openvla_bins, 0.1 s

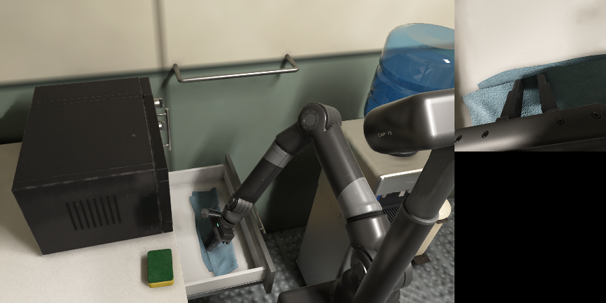R -68 345 1403, -51 74 44, -30 -63 72, 26. Camera 1824, 4 -76 -65

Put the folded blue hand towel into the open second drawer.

128 128 128 128 128 128 60
